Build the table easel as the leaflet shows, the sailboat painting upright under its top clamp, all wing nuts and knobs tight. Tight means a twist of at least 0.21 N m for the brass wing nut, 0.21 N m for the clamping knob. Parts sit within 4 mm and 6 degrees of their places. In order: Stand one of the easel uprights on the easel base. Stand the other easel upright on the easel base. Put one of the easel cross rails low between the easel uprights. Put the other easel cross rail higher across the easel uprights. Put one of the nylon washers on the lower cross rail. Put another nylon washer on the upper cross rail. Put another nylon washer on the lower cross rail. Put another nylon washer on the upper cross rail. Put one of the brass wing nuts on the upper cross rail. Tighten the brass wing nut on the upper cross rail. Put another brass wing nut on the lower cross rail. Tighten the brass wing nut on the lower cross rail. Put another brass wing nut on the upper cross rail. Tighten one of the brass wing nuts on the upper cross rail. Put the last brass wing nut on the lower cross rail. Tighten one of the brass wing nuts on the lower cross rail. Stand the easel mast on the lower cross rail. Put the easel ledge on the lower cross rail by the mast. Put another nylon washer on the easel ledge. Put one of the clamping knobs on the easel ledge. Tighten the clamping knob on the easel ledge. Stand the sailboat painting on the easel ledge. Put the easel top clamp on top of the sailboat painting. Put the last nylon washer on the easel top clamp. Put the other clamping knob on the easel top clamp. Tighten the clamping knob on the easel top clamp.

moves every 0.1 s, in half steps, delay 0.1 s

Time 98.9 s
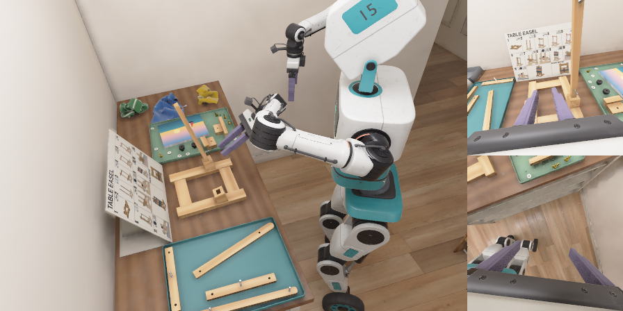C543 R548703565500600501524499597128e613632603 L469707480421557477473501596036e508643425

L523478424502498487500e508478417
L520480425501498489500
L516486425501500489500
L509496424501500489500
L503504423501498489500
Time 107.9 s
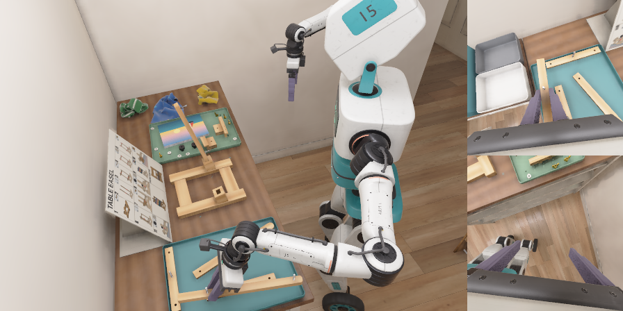C543 R548703565500600501524499597128e613633602 L461727355457590490491507599021e562671342

L511476530484530501500
L511474530484528501500
L512474533484528501500
L511474535482530500500
L510474534481530502500
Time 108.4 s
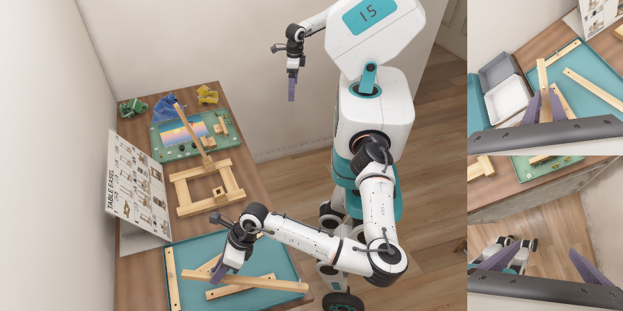C543 R548703565500600501524499597128e613633602 L464720363453587488518522596021e564672341

L511474532484528501500
L509474531484528501500
L508476533482528500500
L506480537479528501500
L504480536479528501500
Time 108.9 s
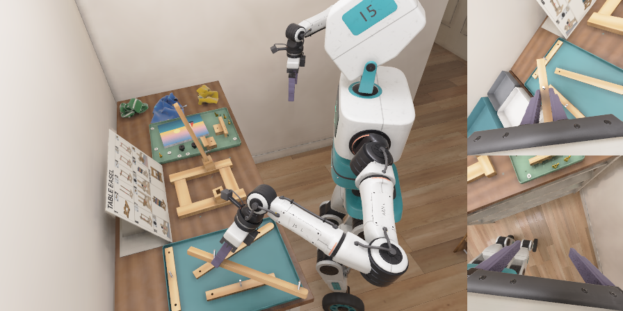C543 R548703565500600501524499597128e613633602 L466714372448585487542538582021e563671342

L503482535480528499500
L501482534480528499500
L503482535480526499500
L504482536479526501500
L506484537479528501500
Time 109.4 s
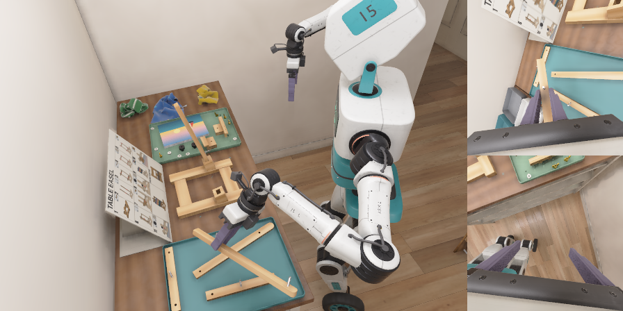C543 R548703565500600501524499597128e613633602 L467709382445582485561552560021e558669343

L505484538479528501500e483484507
L504482536480526499500
L504482536480526499500
L503486538478526500500
L501486538478526500500e475482514
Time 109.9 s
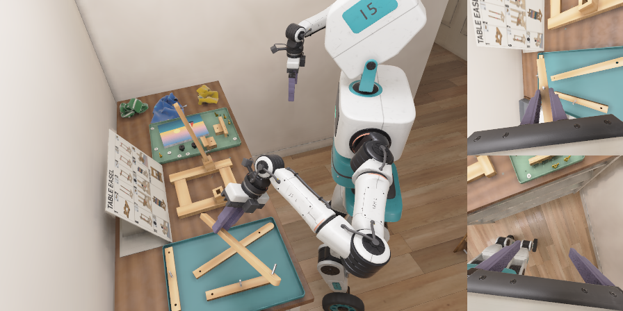C543 R548703565500600501524499597128e613632603 L468704391441579484573561531021e553666345

L498490539478526500500
L497490541478526500500
L496492543476526499500
L494490544476524499500
L493490546476524499500
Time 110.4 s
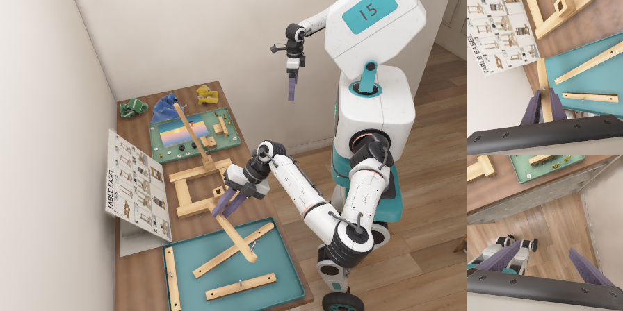C543 R548703565500600501524499597128e613632603 L468701402437576482577564498021e544661349

L493492546478524500500
L494492544478526500500e468474528
L494492544476526499500
L493492546476524499500
L491496545477524497500
